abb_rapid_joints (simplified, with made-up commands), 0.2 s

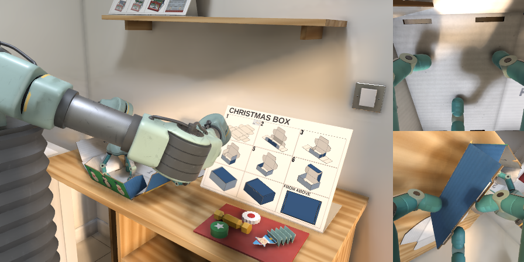R joints 57 49 -68 82 134 -76 -52, 516 -190 105, -2 71 -70, -1 70 71, 45, tips 0 -30 133, 26 15 133, -26 15 133. L joints 58 13 -74 78 94 -110 -54, 512 36 16, 0 0 -100, 87 49 0, 81, tips 0 55 146, 40 -23 145, -38 -23 145. Torso joints 435. Base. Camera -151 -862 540, 73 61 -31, 65 -76 3
T_ROB_R: MoveAbsJ [57.0,48.6,-68.3,82.1,134.3,-76.1,-51.9], v10, fine, tool0;
T_ROB_R: g_MoveTo 44.6;
T_ROB_R: Set_thumb [0.0,-30.4,133.0];
T_ROB_R: Set_index [26.3,15.2,132.9];
T_ROB_R: Set_middle [-26.2,14.8,132.8];
T_ROB_L: MoveAbsJ [58.2,12.7,-74.2,78.5,93.6,-110.3,-54.0], v10, fine, tool0;
T_ROB_L: g_MoveTo 80.8;
T_ROB_L: Set_thumb [0.0,54.5,146.3];
T_ROB_L: Set_index [39.8,-22.8,144.8];
T_ROB_L: Set_middle [-38.2,-23.4,144.8];
Set_torso [434.7];
Set_base [0.0,0.0,0.0];

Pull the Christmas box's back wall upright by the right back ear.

T_ROB_R: MoveAbsJ [57.1,48.5,-68.3,81.7,134.4,-76.4,-52.0], v10, fine, tool0;
T_ROB_R: g_MoveTo 45.0;
T_ROB_R: Set_thumb [0.0,-30.4,132.8];
T_ROB_R: Set_index [26.4,15.3,132.8];
T_ROB_R: Set_middle [-27.1,15.2,132.5];
T_ROB_L: MoveAbsJ [57.1,12.5,-74.5,77.8,92.0,-109.2,-54.8], v40, fine, tool0;
T_ROB_L: g_MoveTo 92.4;
T_ROB_L: Set_thumb [0.0,53.7,147.0];
T_ROB_L: Set_index [47.3,-27.1,146.7];
T_ROB_L: Set_middle [-46.3,-26.4,146.4];
